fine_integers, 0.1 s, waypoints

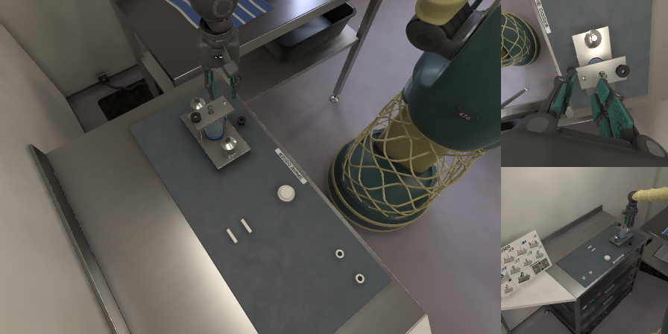R 673 -513 206, 1 0 -100, 71 -71 0, 36. Camera 995 -165 755, -34 -26 -90, -64 76 2
67296,-51272,20625,29003,11999,80,3632

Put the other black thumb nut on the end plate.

65654,-50784,20577,27513,15240,11,3934
